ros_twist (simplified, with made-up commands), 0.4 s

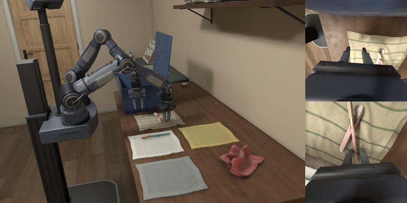R 605 -82 20, -6 11 -99, 89 45 0, 24. L 451 59 81, 0 0 -100, 100 -8 0, 36. Base. Camera 247 -1635 711, 17 93 -33, 98 -20 -8

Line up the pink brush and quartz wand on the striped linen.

right_twist: {linear: {x: -0.001, y: -0.001, z: 0.000}, angular: {x: 0.00, y: 0.00, z: 0.00}}
right_gripper: {position: 0.016}
left_twist: {linear: {x: 0.000, y: 0.000, z: 0.000}, angular: {x: 0.00, y: 0.00, z: 0.00}}
left_gripper: {position: 0.036}
cmd_vel: {linear: {x: 0.000, y: 0.000}, angular: {z: 0.000}}
